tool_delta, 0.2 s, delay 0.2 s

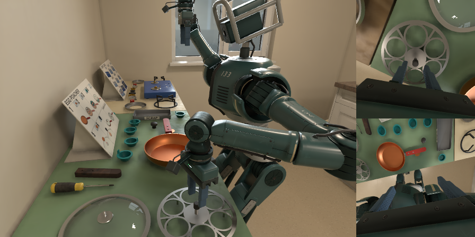R 31 54 1022, 0 100 0, -14 0 99, 110. L 51 422 464, 0 100 0, -47 -1 88, 42. Base. Camera 514, 0 38 92, 100 0 0

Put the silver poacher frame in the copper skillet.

R500500500 L500501517500500500500 B500500500
